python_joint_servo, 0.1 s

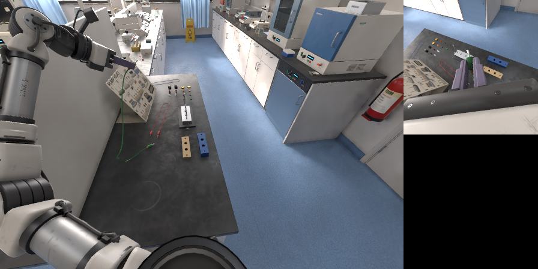R joints -64 89 51 78 -113 -82 32, 826 150 453, 51 -65 -56, -79 -62 0, 11. Torso joints 684. Base. Head -8 44. Camera 252 -11 659, 71 -10 -69, -14 -99 0
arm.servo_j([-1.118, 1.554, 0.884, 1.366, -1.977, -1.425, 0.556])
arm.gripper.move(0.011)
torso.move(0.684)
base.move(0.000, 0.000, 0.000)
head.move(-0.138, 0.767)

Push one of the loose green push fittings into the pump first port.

arm.servo_j([-1.080, 1.610, 0.802, 1.298, -2.021, -1.447, 0.538])
arm.gripper.move(0.000)
torso.move(0.685)
